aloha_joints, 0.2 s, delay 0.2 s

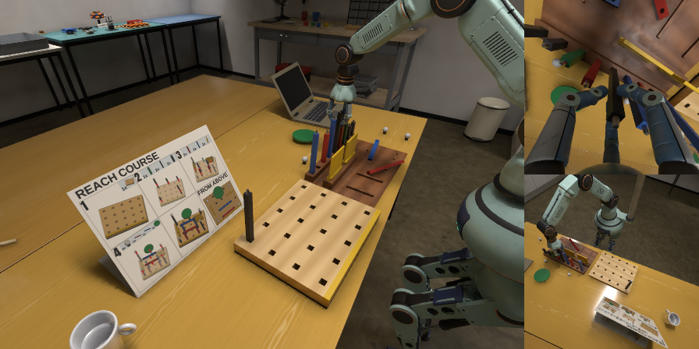R joints 18 36 84 3 52 -108, 523 -175 893, -1 0 -100, 3 100 0, 16, tips 0 -15 147, 15 8 147, -14 8 148. Torso joints 248. Base. Camera 182 848 1373, 47 -67 -58, -82 -57 -1
[0.311, 0.626, 1.470, 0.056, 0.900, -1.879, 0.11, 0.000, -0.015, 0.147, 0.015, 0.008, 0.147, -0.014, 0.008, 0.148, 0.248, 0.000, 0.000, 0.000]

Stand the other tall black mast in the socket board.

[0.311, 0.626, 1.470, 0.056, 0.900, -1.879, 0.00, 0.000, -0.002, 0.139, -0.005, -0.002, 0.135, 0.005, -0.003, 0.135, 0.248, 0.000, 0.000, 0.000]
